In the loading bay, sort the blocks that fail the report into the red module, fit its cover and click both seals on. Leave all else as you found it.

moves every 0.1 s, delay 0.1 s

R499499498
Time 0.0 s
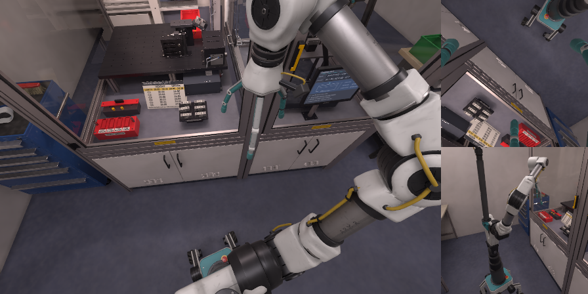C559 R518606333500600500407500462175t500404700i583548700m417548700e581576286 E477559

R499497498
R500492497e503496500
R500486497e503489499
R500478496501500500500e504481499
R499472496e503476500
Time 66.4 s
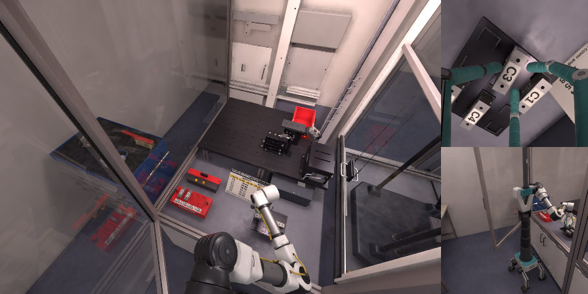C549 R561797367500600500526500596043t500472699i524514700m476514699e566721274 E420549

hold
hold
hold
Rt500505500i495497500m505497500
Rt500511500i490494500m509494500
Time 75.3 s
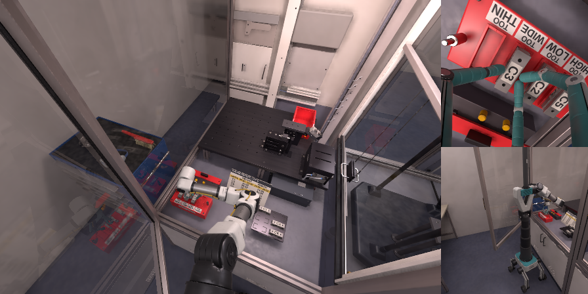C549 R452793398502600503408501539021t500478698i506513696m493512696e532717352 E420549

R510469528500528500500i512500503m489500503
R511484534500534500500i511500503m490500503
R512493537500536501500t500499501i506500502m494500502
R512498538500537501500i503500501
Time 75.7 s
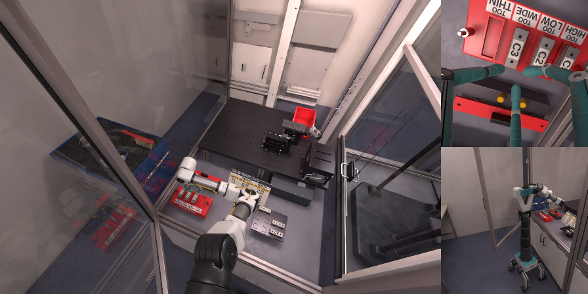C549 R454783406502600502421500561031t500477699i517512699m482512699e530717353 E420549

R513500537500537501500i502500500m498500500
R513500537500536500500
R512500537501536500500
R512499537501536500500
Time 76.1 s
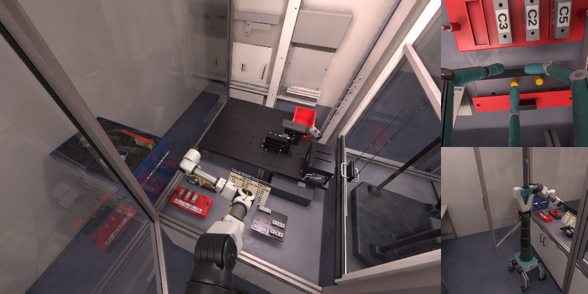C549 R458783418501600500453500588036t500476699i520512699m479512699e524719354 E420549

R512500537501537501500
R513500537501537501500
R513501537501537501500
R512504536501536500500
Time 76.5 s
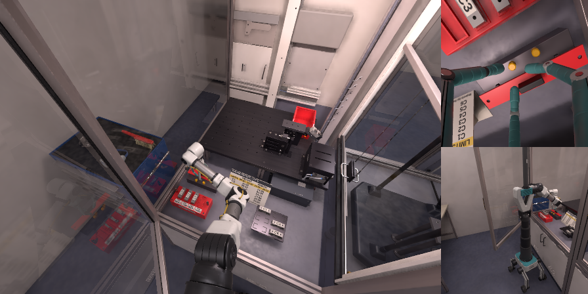C549 R462784431501600500493500600036t500476699i521513699m479512699e517719356 E420549

R512508535501535500500
R510514527500528500500
R507518518501519500500
R504514508501510500500
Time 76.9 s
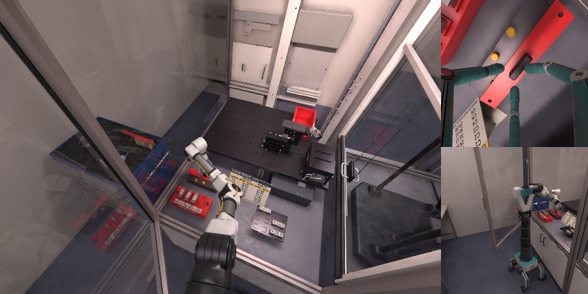C549 R466787442500600499532501595036t500476699i521513699m479512699e508717360 E420549

R502508502
hold
hold
hold
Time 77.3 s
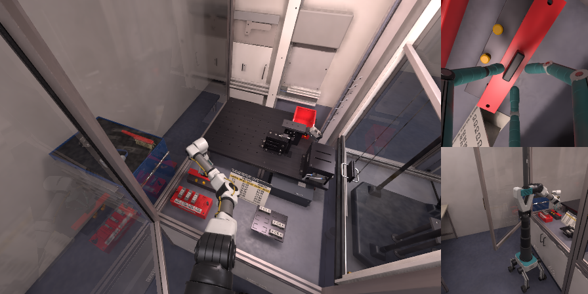C549 R467791445501600500540500592036t500476699i521513699m479512699e506717360 E420549

R501504498
R501510499
R501518499
R501522499
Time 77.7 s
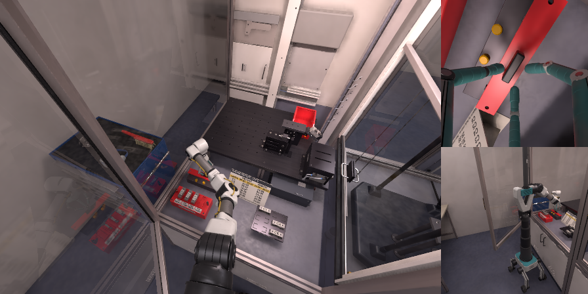C549 R467793445500600500540500592036t500476699i521513699m479512699e506717360 E420549

R501522499
R501519498
R501511499
R501505498
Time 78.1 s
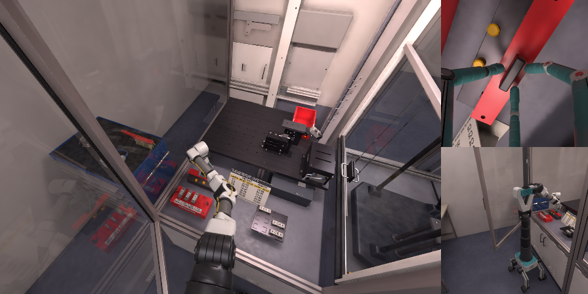C549 R467800445501600500540500592036t500476699i521513699m479512699e503718360 E420549

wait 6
R501498497
hold
hold
hold
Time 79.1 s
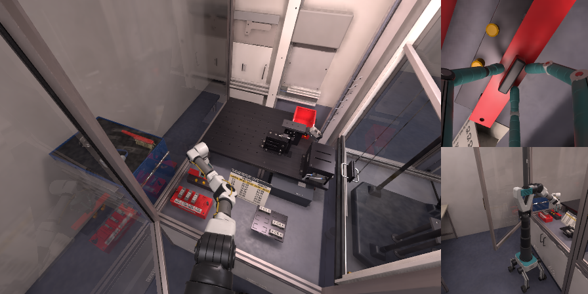C549 R467801445501600500540500592036t500476699i521513699m479512699e503718360 E420549

Rt500505500i496497500m505497500
Rt500511500i491494500m509494500
Rt500509498i489493497m511493497
Rt500501500i500500501m501500500
Rt500502500i500499500m501499500
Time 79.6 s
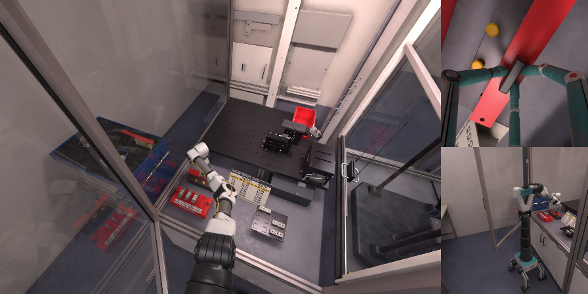C549 R467801445501600500540500592020t500483700i513508699m487508699e503718360 E420549

R500498497t500518494i482488493m518488493
Rt500532486i463478480m537478480
Rt500538482i459474475m540474475
Rt500532486i473477483m527476483
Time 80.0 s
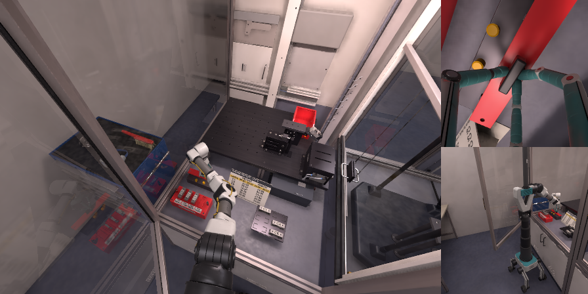C549 R467802445501600500540500592009t500485699i505508697m496508697e503718360 E420549

Rt500529488i477477485m523476485
Rt500527489i480477487m520477487
Rt500526490i482478488m518478488
Rt500525490i484478489m517478489
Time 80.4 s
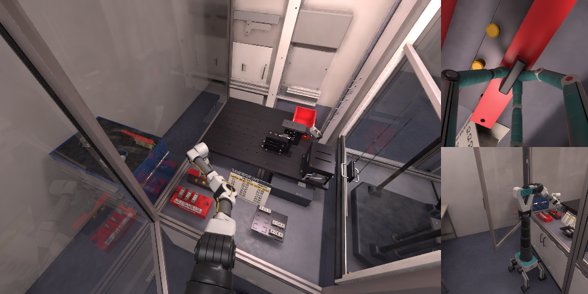C549 R467802445501600500540500592009t500485698i504507696m496507696e503718359 E420549

Rm516478489
R501496498i485479490m514479490
R501489498t500527490m515478490
R501480498t500528489i484478489m516478489
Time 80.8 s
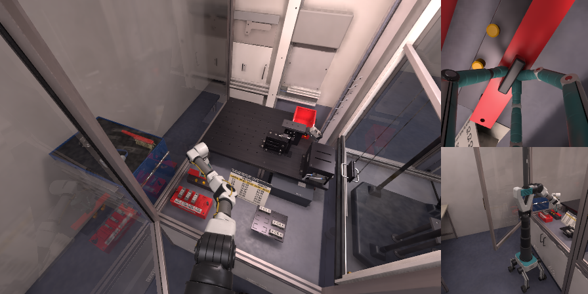C549 R467802445501600500540500592008t500483698i505506696m496506696e503718359 E420549

R501467497e507490506
R499458495i485478490m515477489
R495454487
R491457476i486478490m514477490
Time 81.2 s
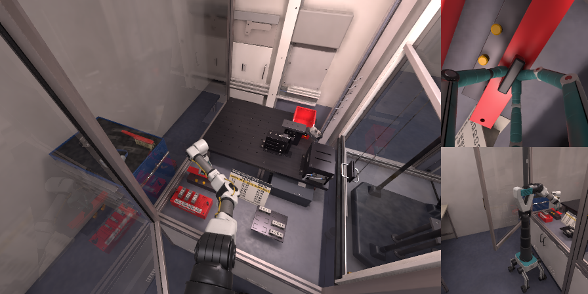C549 R466790444500600500540499592008t500483699i505505697m496506696e507717360 E420549

R485468461
R481480450t500529488i487478490m513477490
R478490442
R476495440t500530488i488478490m512477490e513519480
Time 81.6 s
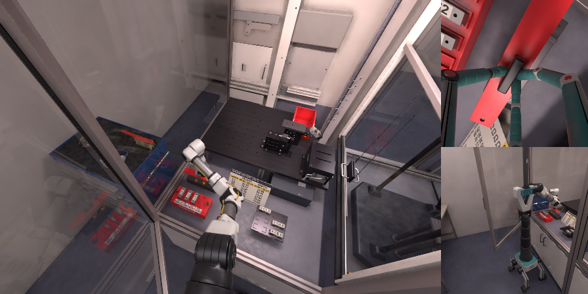C549 R461782433500600501540499592008t500482698i505505697m496505697e511721356 E420549

R476498439e522507487
R476499440t500532487i487477490m513476489e530493496
R477500441m512476489e531486502
R479502446i488477490e526483505
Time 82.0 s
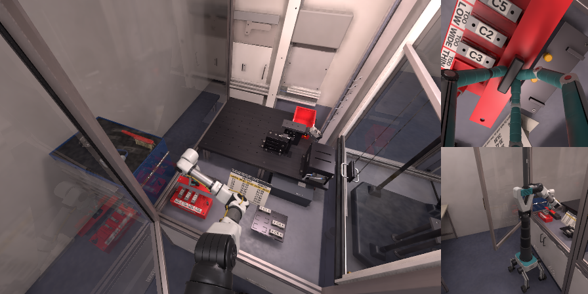C549 R453782414501600501540499592008t500482699i505505697m496505696e517726350 E420549

R484507458m511475489e517489504
R489511471e508496500
R495509485t500533487i489476491m510475490
R498505493
